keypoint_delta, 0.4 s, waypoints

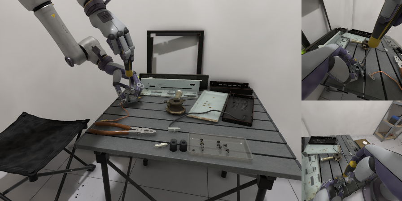R -80 137 659, 23 94 25, 55 8 -83, 16, tips 13 35 136, 24 69 138, 6 65 137, -11 28 71. L -82 297 710, 19 78 -59, -95 0 -30, 30, tips 17 -29 136, 24 -73 137, 5 -79 137, -11 -28 70. Camera 320, 0 40 91, 100 1 0

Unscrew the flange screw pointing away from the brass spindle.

R499501499508501487492498512t500514496i500491497m500495498r500500500 L500505498513499504484499495t496483495i501503499m499516494r500500500
